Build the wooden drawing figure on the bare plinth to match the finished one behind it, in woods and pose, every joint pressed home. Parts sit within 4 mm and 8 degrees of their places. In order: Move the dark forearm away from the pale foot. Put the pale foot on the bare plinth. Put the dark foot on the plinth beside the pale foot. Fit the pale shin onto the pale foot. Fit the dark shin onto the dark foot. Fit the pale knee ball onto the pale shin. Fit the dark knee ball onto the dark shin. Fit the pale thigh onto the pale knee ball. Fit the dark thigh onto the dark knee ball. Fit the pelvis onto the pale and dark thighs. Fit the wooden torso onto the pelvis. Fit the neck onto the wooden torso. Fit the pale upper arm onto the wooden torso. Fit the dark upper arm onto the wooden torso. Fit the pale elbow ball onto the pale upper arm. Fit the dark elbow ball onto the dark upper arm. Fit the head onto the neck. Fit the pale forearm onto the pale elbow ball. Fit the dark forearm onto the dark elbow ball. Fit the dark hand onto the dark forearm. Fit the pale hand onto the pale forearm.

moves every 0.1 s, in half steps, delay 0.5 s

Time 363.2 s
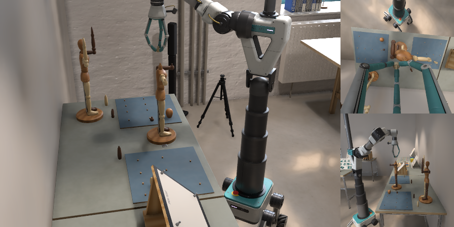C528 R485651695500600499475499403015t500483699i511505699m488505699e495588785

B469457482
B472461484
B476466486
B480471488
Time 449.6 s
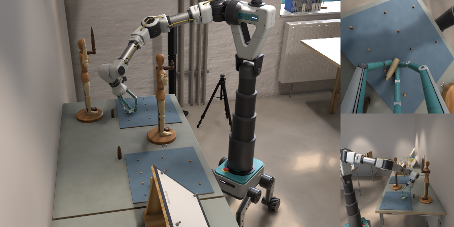C528 R448760745541589520557492418012t500477700i506504700m494504700e476653791

hold
hold
hold
hold
R504468501
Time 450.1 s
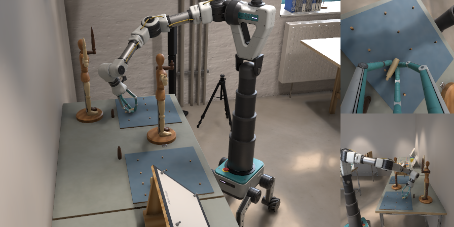C528 R448759745540589520557492418012t500477700i506504700m494504700e476652792

R504438501e493470514
R504400501e489450525
R504380501
R504378501
R504390499
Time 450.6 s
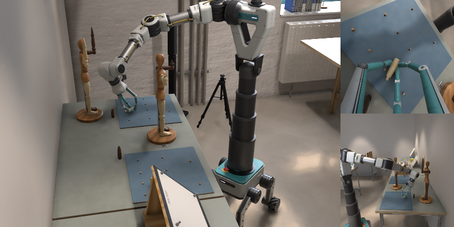C528 R448758745540589520557492418012t500477700i506504700m494504700e476652793

R504420501
R502446500
R502472502
hold
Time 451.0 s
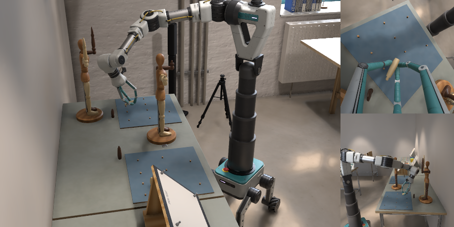C528 R448744745540589519557492418012t500477700i506504700m494504700e474644798

R504494501
hold
hold
R505478497500498500500
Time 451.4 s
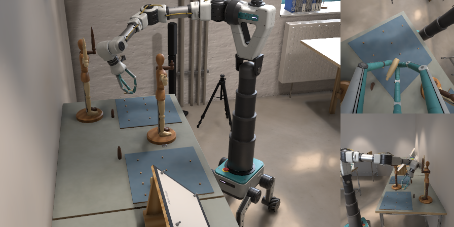C528 R448729745540590519557492418012t500477700i506504700m494504700e474638802

R506456491496494501500
R513430473488482500500e497472495
R517416456482466502500
R524404436474452503500
R528398425470440504500
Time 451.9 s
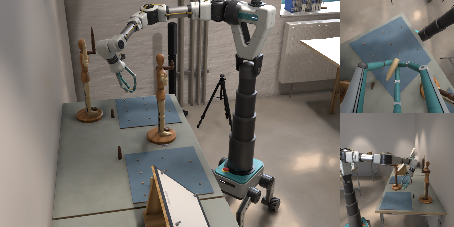C528 R448727745540589520557492418012t500477700i506504700m494504700e474638802

R530398418468434504500
R530398418469428506500
R530398418469426508500e504462469
R530398418471424508500
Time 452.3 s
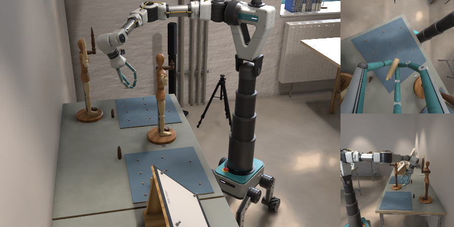C528 R449716740537591518567487427012t500477700i506504700m494504700e474632802

R532398418473422510500
R530400416474420511500
R530400416476420513500
R532400418480422512500e514460446
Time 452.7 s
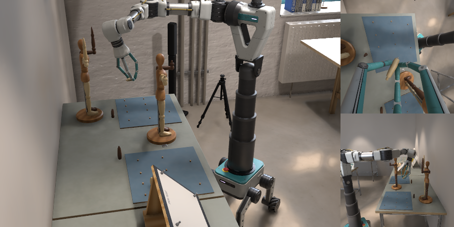C528 R453700726528595514590479462012t500477700i506504700m494504700e474626798

R532400418482426514500e516454440
R530400418484428513500
R528410425488438513500
R525422434490448512500
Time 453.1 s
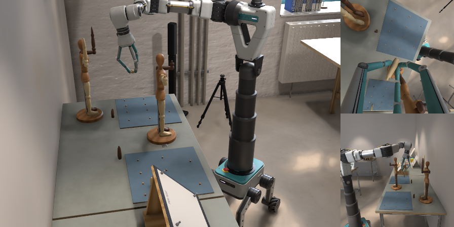C528 R456683711516598508598483511012t500477700i506504700m494504700e475620791

R520442449494462509500
R515462464495476507500
R510480480499488504500
R506492491498494502500
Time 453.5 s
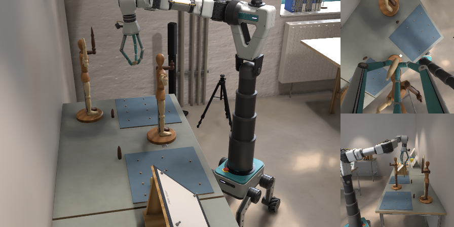C528 R460668698507600504587492549012t500477700i506504700m494504700e477614783

hold
hold
hold
hold
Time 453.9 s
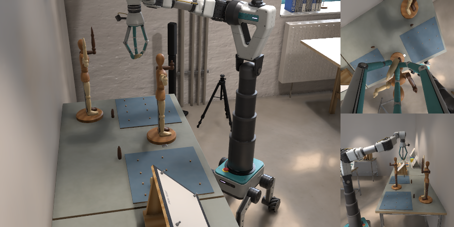C528 R462657687501600500571499571012t500477700i506504700m494504700e481609774

R518508496490498482500
R531520492481494465500
R540522488472492451500
R543516483464492444500e479546539
